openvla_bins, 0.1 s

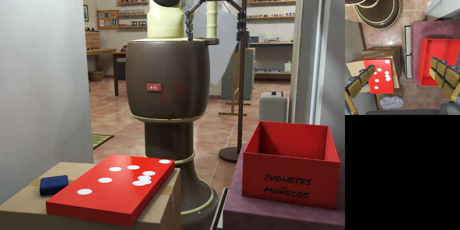R 125 -220 989, 1 98 22, 96 5 -28, 132. Camera 943, -1 -98 -22

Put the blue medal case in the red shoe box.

128 128 128 128 128 128 255
